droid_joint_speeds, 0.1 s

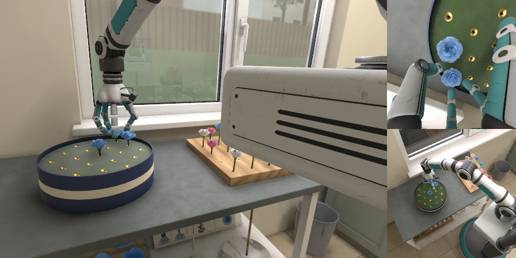R joints -11 62 63 0 55 -41, 734 130 133, 0 0 -100, 62 79 0, 51, tips 0 -33 147, 112 -37 129, 20 27 147, -20 27 147, -112 -36 130. Torso joints 767. Base. Camera 8 370 347, 76 -59 -28, -61 -79 3

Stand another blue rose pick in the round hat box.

[0.00, -0.10, 0.00, 0.00, 0.10, 0.00, 0.68, 0.000, 0.000, 0.000, 0.000, 0.000, 0.000, 0.000, 0.000, 0.000, 0.000, 0.000, 0.000, 0.000, 0.000, 0.000, 0.000, 0.000, 0.000, 0.00]
